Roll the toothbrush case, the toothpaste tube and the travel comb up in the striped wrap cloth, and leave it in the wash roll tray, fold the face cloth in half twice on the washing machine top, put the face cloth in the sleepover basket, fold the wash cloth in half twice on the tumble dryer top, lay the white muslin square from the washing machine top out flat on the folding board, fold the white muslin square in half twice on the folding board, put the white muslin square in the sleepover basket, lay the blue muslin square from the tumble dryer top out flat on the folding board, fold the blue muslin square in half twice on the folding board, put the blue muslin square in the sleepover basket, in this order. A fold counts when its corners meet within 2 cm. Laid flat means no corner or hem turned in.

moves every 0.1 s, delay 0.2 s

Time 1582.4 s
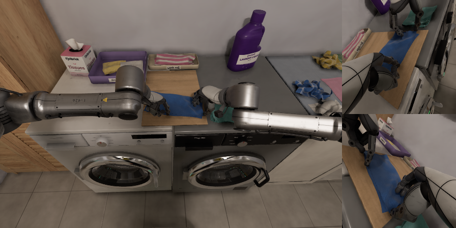C549 R532628370488598518445478581040t514523634i525578636m506579635r489579631e629576297 L484627353489598483444480420000t527415602i531381631m505456570r489459563e389574315 E500549

hold
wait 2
R499500499 L499500499
R499501499 L499501499
L499502499
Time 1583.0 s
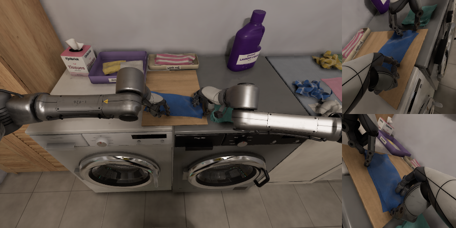C549 R532629370488598518445478581039t514523634i525578636m506579635r489579631e629576297 L484628353489598483444480420000t527415602i531381631m505456570r489459563e390574315 E500549

L500502499
Rt500499500
L500502499
hold
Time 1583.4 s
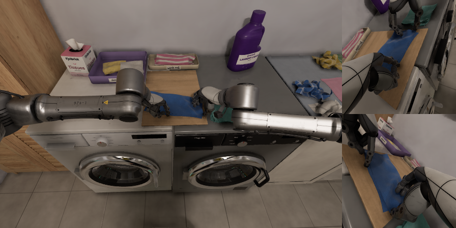C549 R532629370488598518445478581039t514523634i525578636m506579635r489579631e629576297 L484629353489598484444480420000t527415602i531381631m505456570r489459563e389575315 E500549

L499501499i499500500
hold
Rt500498500
R500500499 Li499501500
Rt500498501
hold
R499500498
R499501497
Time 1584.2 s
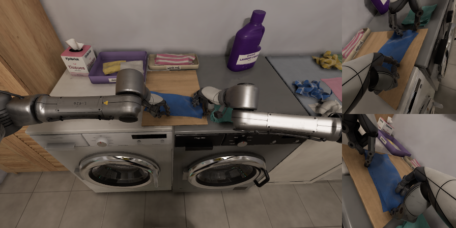C549 R532629370488598518445478581039t514523634i525578636m506579635r489579631e629576297 L484629353489598484444481420000t527415602i531381631m505456570r489459563e389575314 E500549

R499501496
R499500495
R498500495t499497500
R498501495
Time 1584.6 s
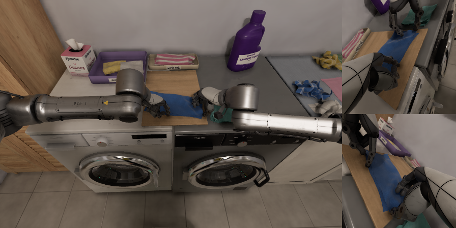C549 R531629369488598518445478581038t514524634i525578636m506579635r489579631e629576297 L484629353489598484444481420000t527415602i531381631m505456570r489459563e389575314 E500549

R498501496t499497500
R499500496 Li500502500
R499500495t499496500
R499501495
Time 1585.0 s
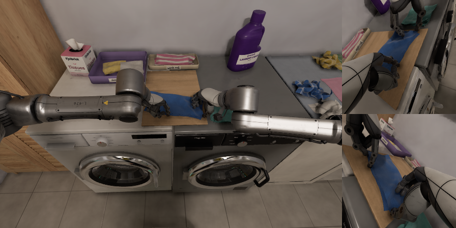C549 R531629367488598518445478581039t514523634i525578636m506579635r489579631e629577296 L484629353489598484444481420000t527415602i531381631m505456570r489459563e389575314 E500549

hold
Li499501501
hold
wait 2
R500497499t500498501 L496492498i500502501
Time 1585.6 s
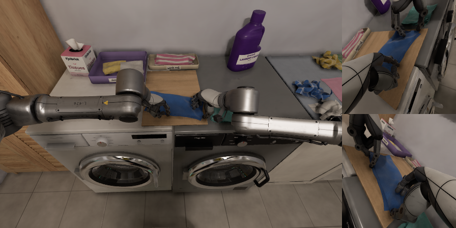C549 R531629366488598518445478581040t514522634i525578636m506579635r489579631e629577296 L484629353489598484444481420000t527415602i531381631m505456570r489459563e389575314 E500549

R500493498 L491485498
R499491497501500500500 L484486502i500500501
R498491496t500502500 L479491505i500499500
R496493495501500501500 L477495507
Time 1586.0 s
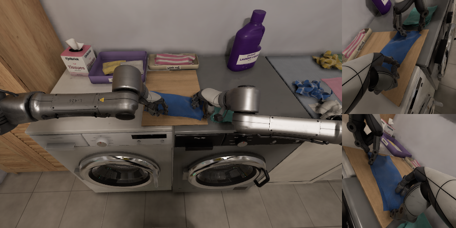C549 R531628366488598518445478581042t514520635i525578636m506579635r489579631e629577295 L482625353489598484444480420000t527415602i531383632m505456570r489459563e388573314 E500549

R494494495501500501500 L476496507
R493497495501500501500 L476496507
R493498494 L477497507499500501500
R494502494501500501500 L480503507
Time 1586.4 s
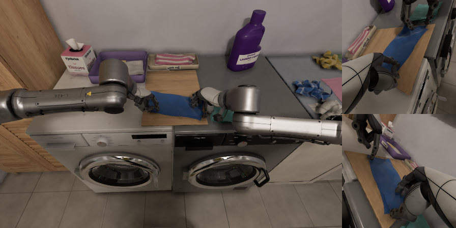C549 R529625364487597520445477580040t514522635i525578636m506579635r489579631e630577295 L472624356489598483444480420000t527415602i531382632m505456570r489459563e381569310 E500549

R495505496 L484508507
R497504498501500500500 L491507504
hold
L500500499
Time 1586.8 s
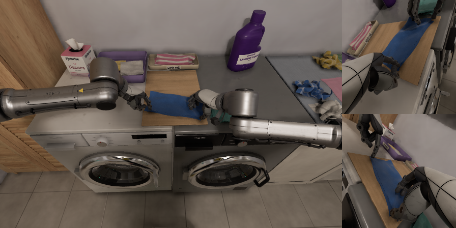C549 R527626363486597521446475580040t514522635i525578636m506579635r489579631e628580295 L464626359488598482444479420000t527415602i531382632m505456570r489459563e377568307 E500549

hold
hold
R500501500 L500501500
R500503500 L500503501
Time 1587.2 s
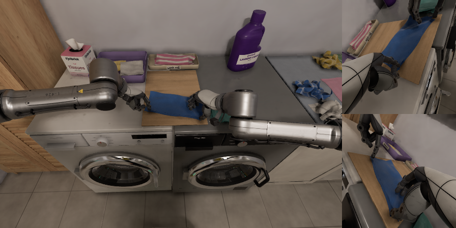C549 R526626363486597521446475580040t514522635i525578636m506579635r489579631e628580295 L464626359488598483444479420000t527415602i531382632m505456570r489459563e376568306 E500549

R500504499 L501504500
R500503499 L501504500
hold
R500500499
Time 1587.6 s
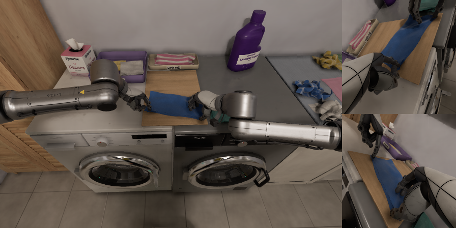C549 R527628363486597521446475580040t514522635i525578636m506579635r489579631e628581295 L464627360488598483444479420000t527415602i531382632m505456570r489459563e377569306 E500549

hold
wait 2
R500501500
R499502500
R499503499
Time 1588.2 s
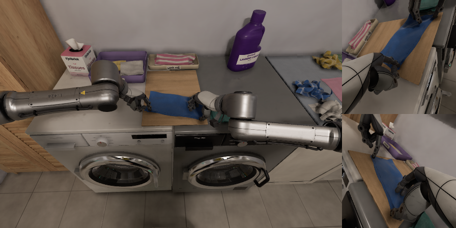C549 R527628363486597521446475580040t514522635i525578636m506579635r489579631e628581295 L464628360488598483444479420000t527415602i531382632m505456570r489459563e377569306 E500549

R499503499t500501499
R500503499
hold
hold
R500501499
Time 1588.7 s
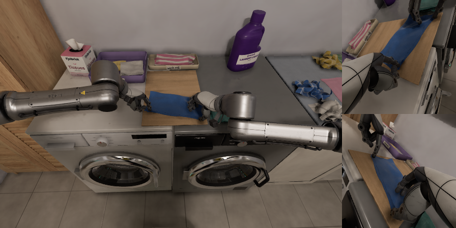C549 R526629363487597521445475580039t514523634i525578636m506579635r489579631e628582295 L464628360488598483444479420000t527415602i531382632m505456570r489459563e377569307 E500549

hold
Rt500499501
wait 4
R501502500
R502502500
R503502499t500498500
R503501499
R503501500
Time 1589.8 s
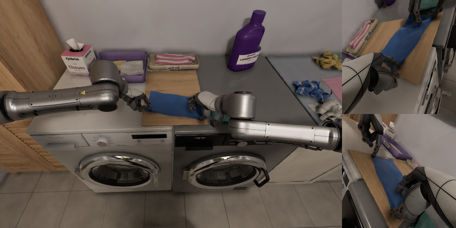C549 R527629363487597521446475580038t514524634i525578636m506579635r489579631e628582295 L464628360488598483444479420000t527415602i531382632m505456570r489459563e377569307 E500549

Rt499496501
R502501499t499496501
hold
Rt499495501
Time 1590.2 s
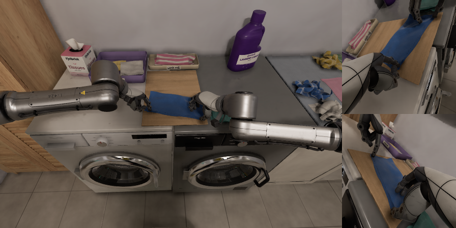C549 R528629363486597521446475580038t514525634i525578636m506579635r489579631e629581294 L464628360488598483444479420000t527415602i531382632m505456570r489459563e377569307 E500549

Rt499494501
L500500499
Rt499493500 L500501499
L500502499
Rt499493500
L500501499i500499499
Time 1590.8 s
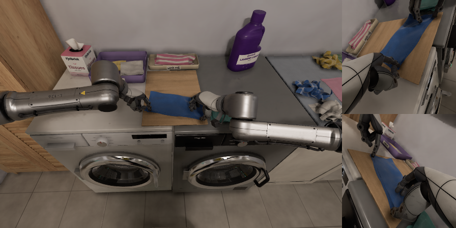C549 R528629363486597521446475580038t514525634i525578636m506579635r489579631e629581294 L464628360488598483444479420000t527415602i531382632m505456570r489459563e377569306 E500549

Rt499494501
L499500499
L497500500
L496500500
L496499500
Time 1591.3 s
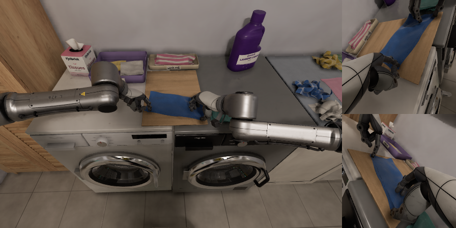C549 R528629363486597521446475580039t514523634i525578636m506579635r489579631e629581294 L464629360488598483444479420000t527415602i531381631m505456570r489459563e377570306 E500549

L497499500
L497500500i500501501
L496500500
L496500500
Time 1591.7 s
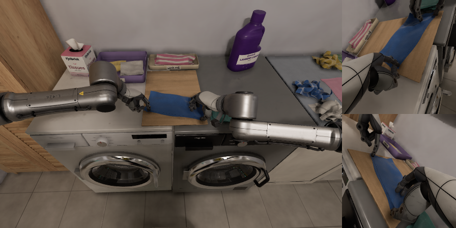C549 R528629363486597521446475580039t514523634i525578636m506579635r489579631e629581294 L463629360488598483444479420000t527415602i531380630m505456570r489459563e376569306 E500549

L496500500i499502501
Rt499494501 L496500500
L497499500i498503501
L497500500
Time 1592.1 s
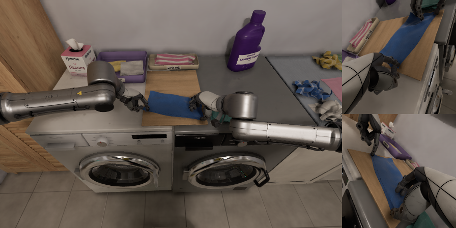C549 R528629363486597521446475580039t514523634i525578636m506579635r489579631e629581294 L461629361488598483444479420000t527415602i532380631m505456570r489459563e375569305 E500549

L498500500
Rt499493500
hold
hold
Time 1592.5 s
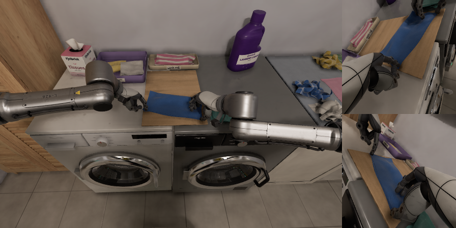C549 R528629363486597521446475580039t514523634i525578636m506579635r489579631e629581294 L460629361489598483444479420000t527415602i531381631m505456570r489459563e374569304 E500549

R501494498 L500492499
R501485498 L499484500500499500500
R504481502498500499500t500499500 L500481504501499499500
R508483507496500497500t500503500r500501500 L501484506502500499500i501499500
R510485511495500496500t501509499i500498499m500499500 L502485509504500498500
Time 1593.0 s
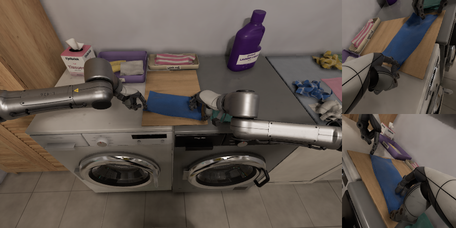C549 R528626363486597521446475580045t513517634i525578636m506579635r489579631e629580294 L460625361489598483444479420000t527415602i530383632m505456570r489459563e374567304 E500549

R511486512494500496500t501504500i500501500m500501500 L503485511504500498500
R511485511494500496500m500501500 L502485511504500497500
R511485511495500496500 L502485510504500497500
R511486511495500496500 L501485510504500498500
